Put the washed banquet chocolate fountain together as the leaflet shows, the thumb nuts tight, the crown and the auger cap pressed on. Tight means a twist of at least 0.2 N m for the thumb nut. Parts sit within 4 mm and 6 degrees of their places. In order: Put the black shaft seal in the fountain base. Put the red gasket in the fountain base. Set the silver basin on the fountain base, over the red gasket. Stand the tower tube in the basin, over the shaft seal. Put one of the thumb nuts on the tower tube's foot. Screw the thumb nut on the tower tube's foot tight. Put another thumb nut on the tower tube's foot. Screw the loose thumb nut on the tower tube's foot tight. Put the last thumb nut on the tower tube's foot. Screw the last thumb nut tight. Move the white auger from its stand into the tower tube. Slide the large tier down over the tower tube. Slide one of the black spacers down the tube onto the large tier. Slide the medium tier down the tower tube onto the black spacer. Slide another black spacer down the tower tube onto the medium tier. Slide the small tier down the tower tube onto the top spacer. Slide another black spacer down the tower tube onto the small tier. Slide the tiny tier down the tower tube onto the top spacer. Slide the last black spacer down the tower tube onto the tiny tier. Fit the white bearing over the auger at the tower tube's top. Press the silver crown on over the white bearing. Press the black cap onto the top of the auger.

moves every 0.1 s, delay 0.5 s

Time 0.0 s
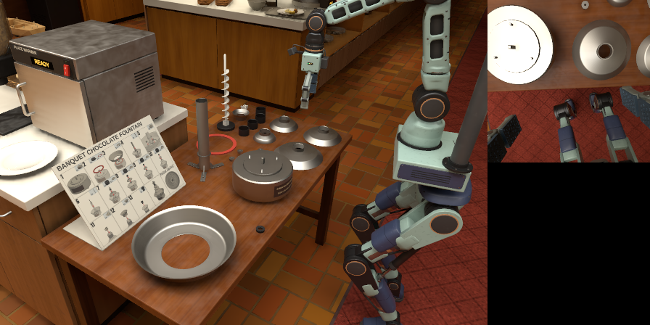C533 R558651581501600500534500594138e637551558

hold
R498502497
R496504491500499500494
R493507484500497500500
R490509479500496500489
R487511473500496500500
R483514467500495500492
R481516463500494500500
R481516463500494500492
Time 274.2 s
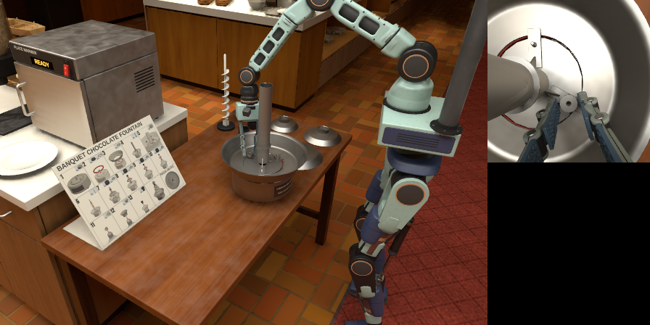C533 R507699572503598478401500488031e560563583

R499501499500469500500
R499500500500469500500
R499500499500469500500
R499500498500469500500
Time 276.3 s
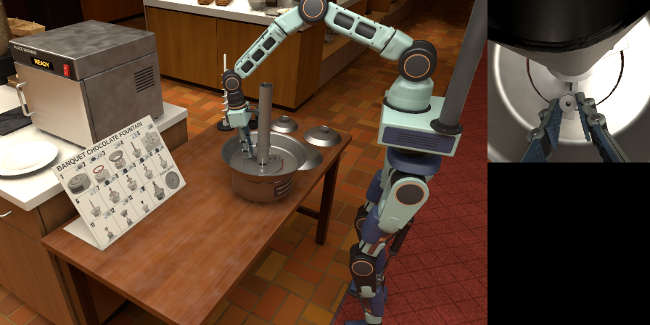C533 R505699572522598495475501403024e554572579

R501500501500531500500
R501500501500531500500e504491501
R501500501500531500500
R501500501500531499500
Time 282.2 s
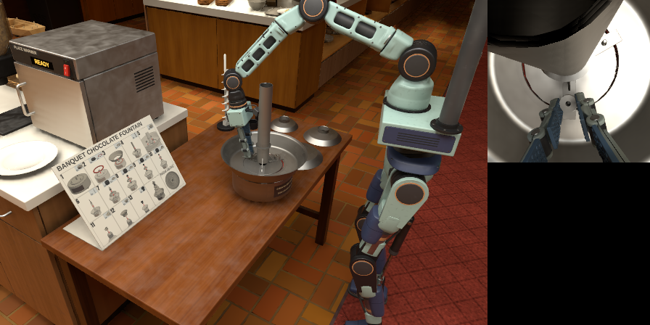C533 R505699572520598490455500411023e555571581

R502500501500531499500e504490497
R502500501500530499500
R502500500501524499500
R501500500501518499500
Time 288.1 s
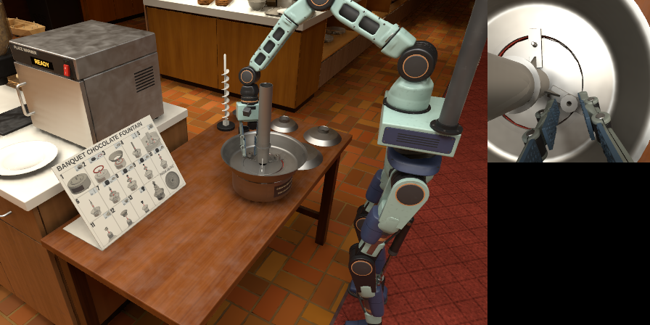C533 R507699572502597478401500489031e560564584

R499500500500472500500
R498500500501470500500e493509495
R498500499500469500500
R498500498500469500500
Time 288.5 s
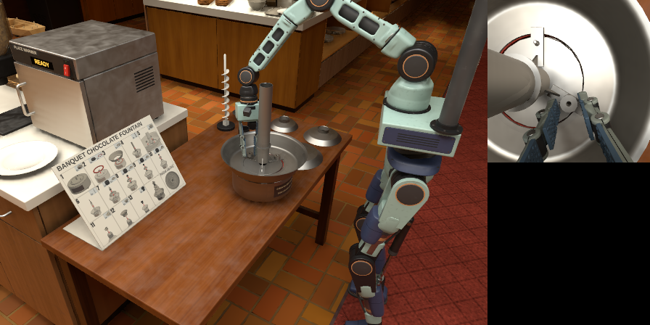C533 R507699572505597478403500478031e560565584

R499501499500469500500
R499500499500470500500
R500500499500470500500
R499500498500475500500
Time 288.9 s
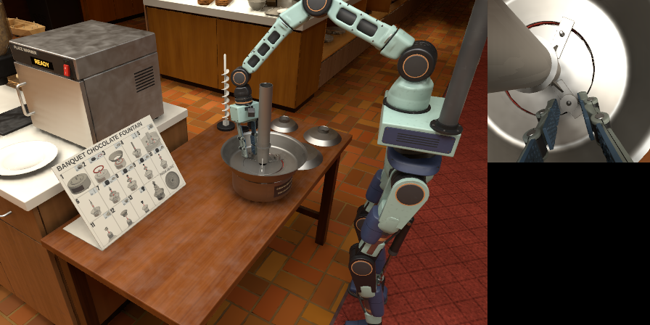C533 R506699572514598483422500438031e557569583

R499500499501482500500
R500500499500490500500
hold
hold
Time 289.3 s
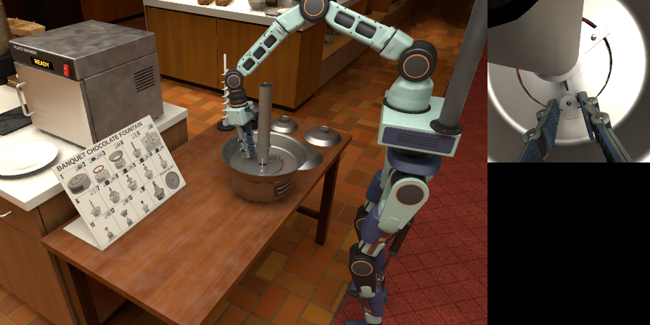C533 R505699572520597491459500409031e555572581

hold
R500500500500501500485
hold
hold
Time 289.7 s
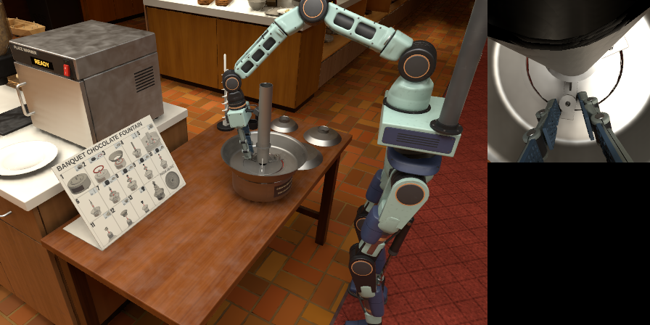C533 R505699571522597494475500403031e554573580

hold
hold
hold
R500500500500507500500
R500500501500515500500
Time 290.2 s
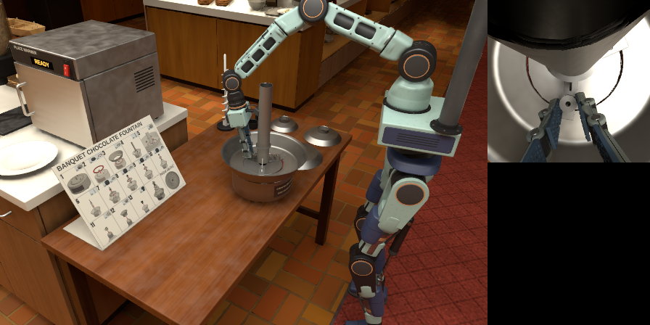C533 R505699572522597494474500403023e554573580

R501500501500523500500
R501500501500528500500e503493502
R501500501500530500500
R501500501501531500500
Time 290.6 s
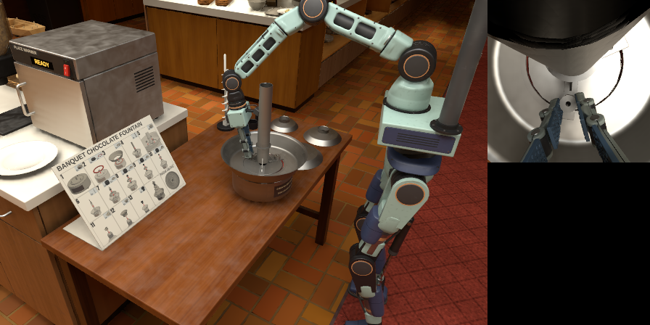C533 R505699572521597494470500404023e555573580

R501500501501531500500
R502500501500531499500
R502500501500530499500
R502500501500529499500
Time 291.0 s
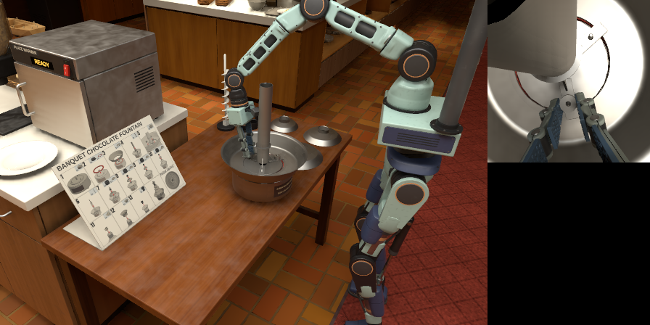C533 R505699572517598485436500423023e556570582

R502500501500525499500
R501500501500518499500
R501500500501510499500
hold
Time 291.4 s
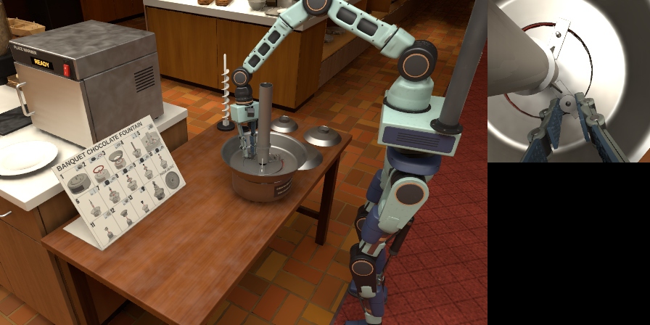C533 R506699572508598479408500461022e559566584

R501500500500500500500
hold
hold
R501500500500499500514
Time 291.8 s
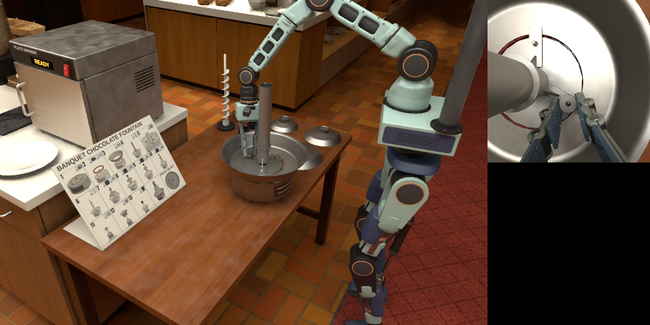C533 R507699572502598478401500489022e560564584

R501500500500499500508
R500500500500500500500
hold
R499500500500499500500
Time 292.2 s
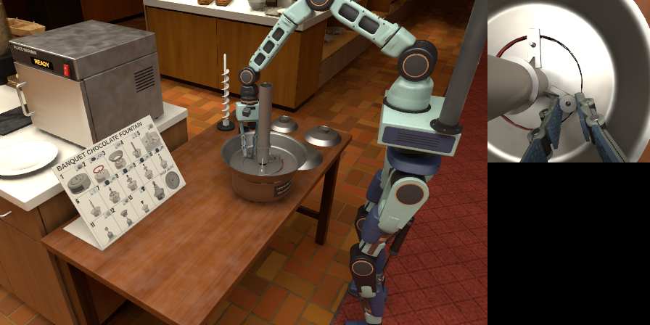C533 R507699572502598478401500489022e560563584

R499500500500493500500
R499500500500485500500
R499500500500477500500
R498500499500472500500
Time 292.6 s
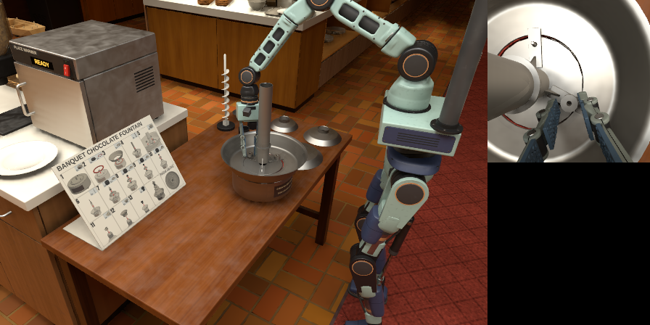C533 R507699572502598478401500489031e560563584

R498500499500469500500
R498500499500469500500e493509494
R499500499500469500500
R499500498500470500500
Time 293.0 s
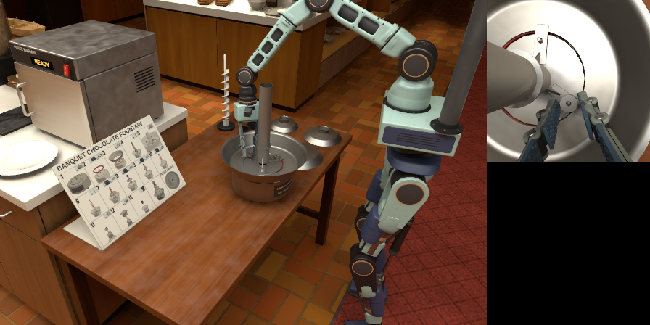C533 R507699572507598479405500468031e559566584

R499500499500470500500
R499500499500470500500
R499500499501475500500
R500500499501482500500
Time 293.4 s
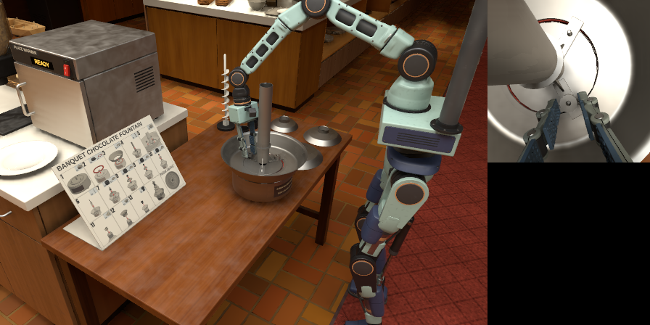C533 R505699572516597484430500429031e556570582

R500500500500490500500
R500500500
hold
hold
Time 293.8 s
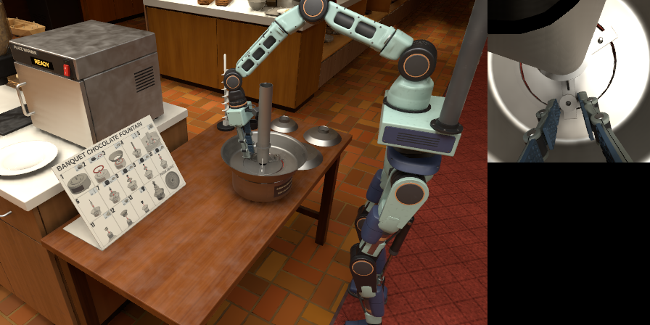C533 R505699572521597493466500406031e554572580

R500500500500500500485
hold
hold
hold
hold
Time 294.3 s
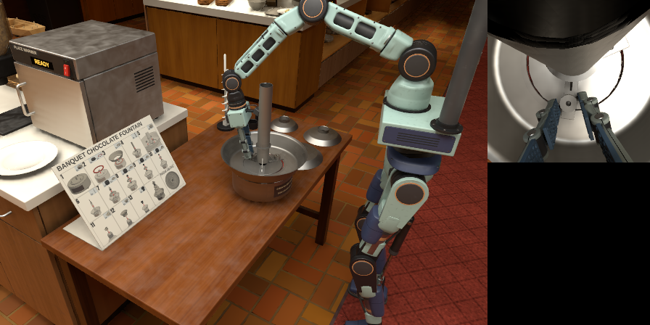C533 R505699572522597495475500403031e554573580

hold
R500500500500507500500
R500500501500515500500
R501500501500523500500
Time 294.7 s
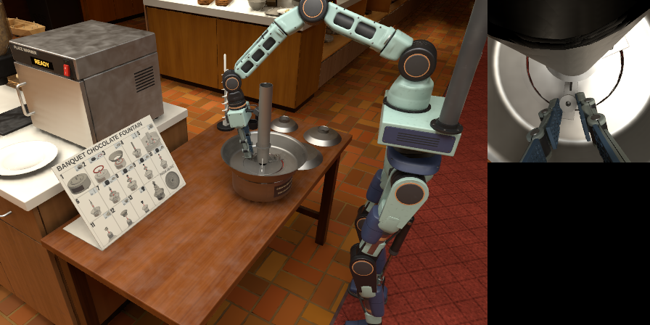C533 R505699572522597495475500403024e554573580

R501500501500529500500
R501500501500531500500
R501500501500531500500
R501500501500530500500
R501500501500531500500
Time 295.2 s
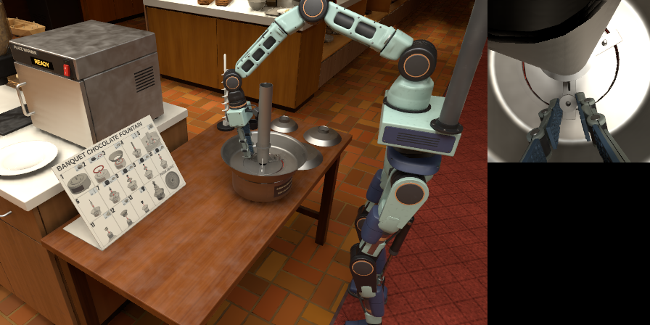C533 R505699572520598490455500411024e555572581

R501500501500530500500
R501500500500529499500e504489496
R501500500500525499500
R501500500501519499500
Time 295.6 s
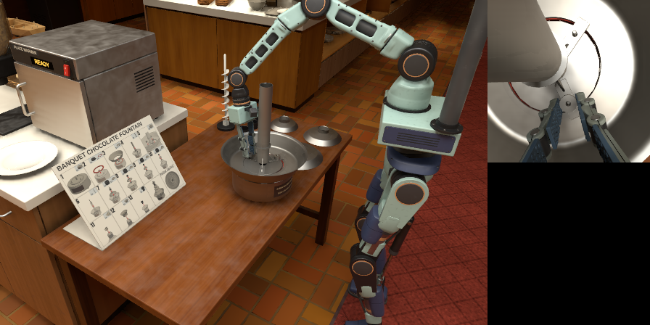C533 R506699572513598482419500441024e558569584

R501499500501509499500
hold
hold
R500500500500500500500
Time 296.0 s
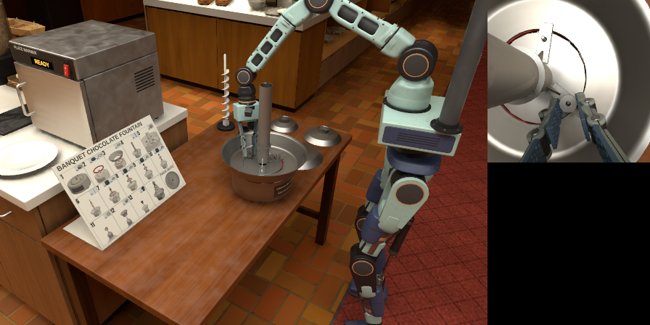C533 R507699572504597478402500481024e560564584

R500500500500500500515
R500500500500500500507
hold
hold
R500500500500499500500
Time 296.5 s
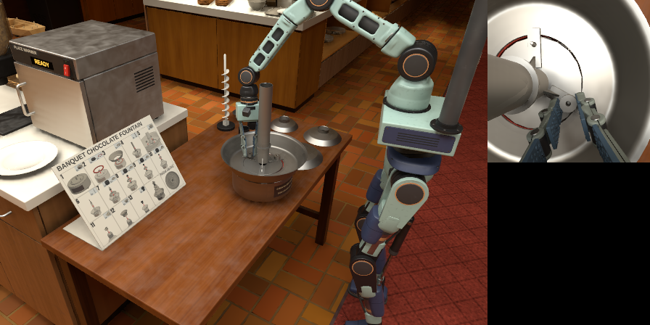C533 R507699572503598478401500489024e560563583

R500500500500493500500
R499500500500485500500
R499500500500477500500
R499500499500472500500
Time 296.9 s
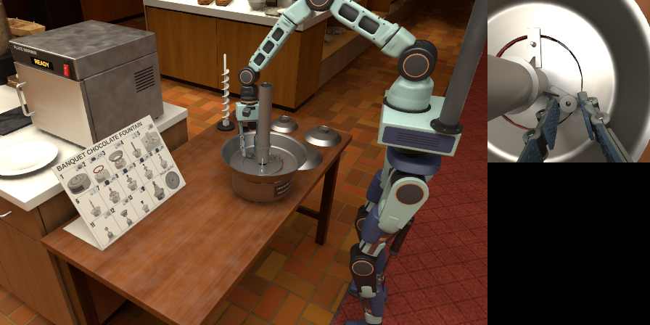C533 R507699572503598478401500489031e560563583

R499500499500470500500
R498500499500469500500
R498500499500469500500
R499500499500469500500
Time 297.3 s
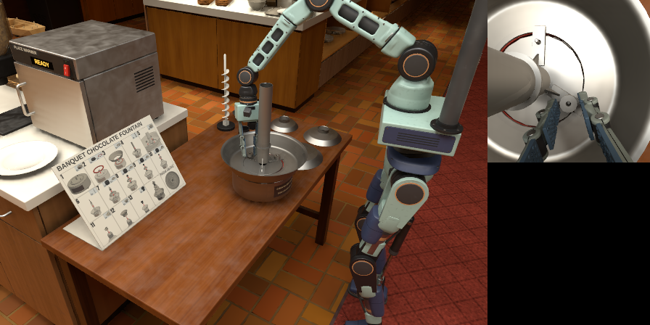C533 R506699572506598479404500473031e559565583

R499500499500469500500
R500501499500470500500
R499501498500475500500
R499500499500482500500
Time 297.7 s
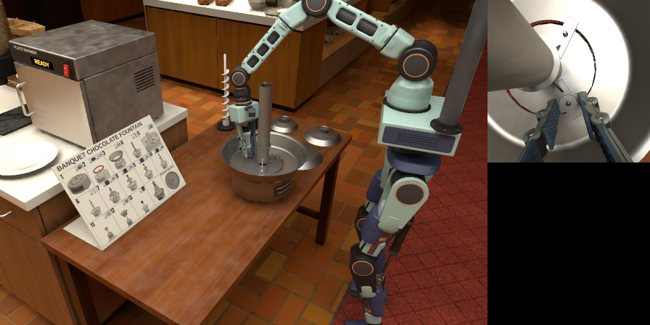C533 R506699572515598484426500433031e557570583

R500500499500490500500
hold
hold
hold
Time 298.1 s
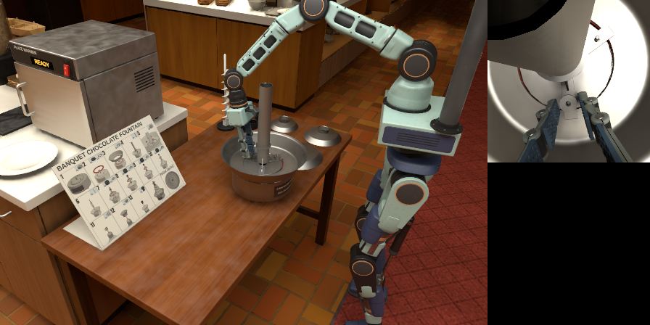C533 R505699572520598492463500407031e555573581

R500500500500501500485
hold
hold
hold
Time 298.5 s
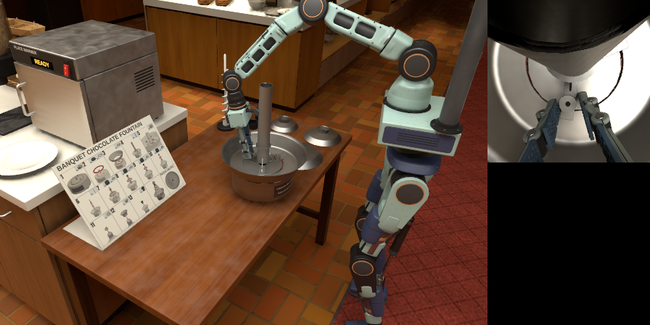C533 R505699571521598494475500403031e554573581

hold
hold
hold
R500500500500499500504
hold
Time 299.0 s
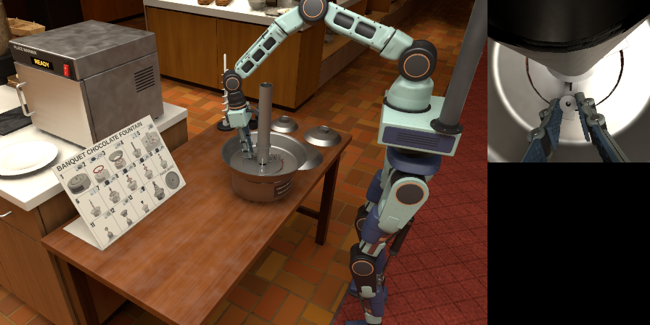C533 R505699572521598494474500403023e554573581

R500500500500500500500
hold
hold
hold
R500499500500507500500
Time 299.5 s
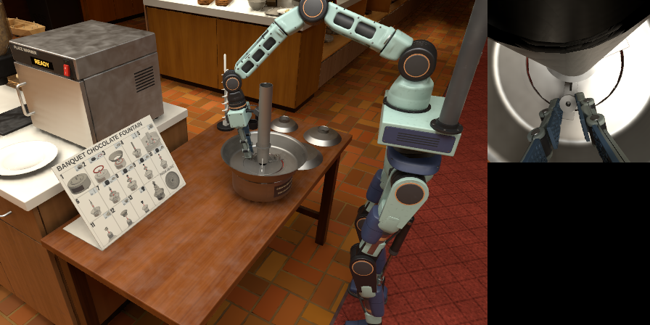C533 R505699572521598495475500403023e554573580

R500499500500515500500
R501499501500523500500
R501499501500529500500
R501499501500531500500e504493502
R501499501500531500500
R501499501500531499500
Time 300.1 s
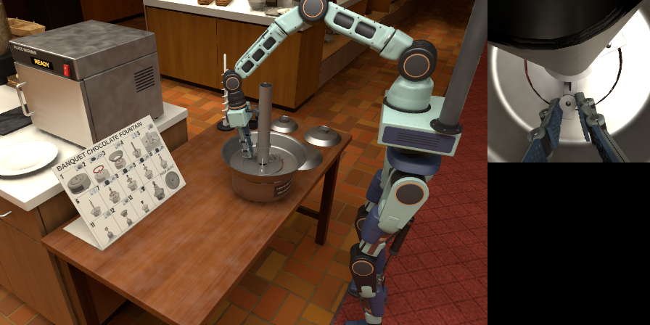C533 R505699572521598492464500407023e555573581

R501499500500530499500
R502499500500531500500
R502499500500530500500
R501499500500524499500
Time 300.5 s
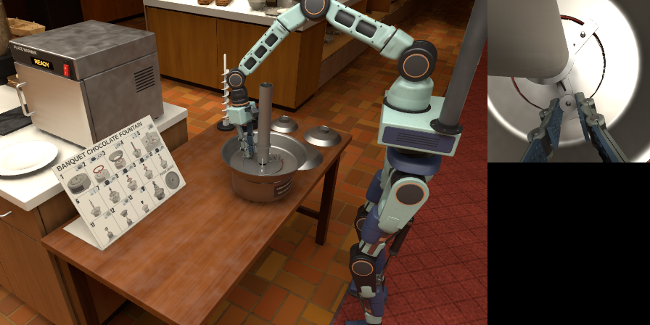C533 R506699572515598484427500432023e557570583

R501499500500518499500
R501499500500510499500
hold
hold
